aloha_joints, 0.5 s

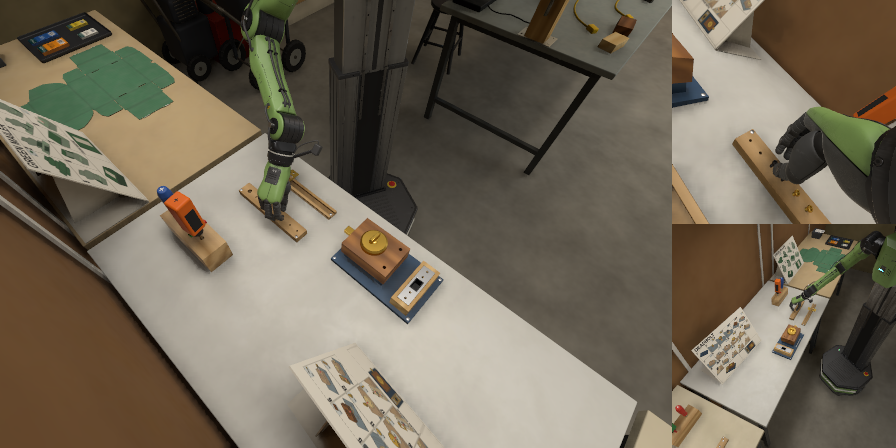R joints -16 35 89 -46 59, 380 -448 55, 4 -3 -100, 76 -65 5, 14, tips 15 32 125, 23 61 126, 6 61 126, -10 40 66. Torso joints 932. Base. Camera 923 -481 806, -51 18 -84, 32 95 1
[-0.287, 0.613, 1.559, -0.807, 1.032, 0.14, 0.015, 0.032, 0.125, 0.023, 0.061, 0.126, 0.006, 0.061, 0.126, -0.010, 0.040, 0.066, 0.932, 0.000, 0.000, 0.000]

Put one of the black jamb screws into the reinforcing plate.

[-0.278, 0.596, 1.527, -0.766, 0.995, 0.14, 0.015, 0.032, 0.125, 0.023, 0.061, 0.126, 0.006, 0.061, 0.126, -0.010, 0.040, 0.066, 0.932, 0.000, 0.000, 0.000]
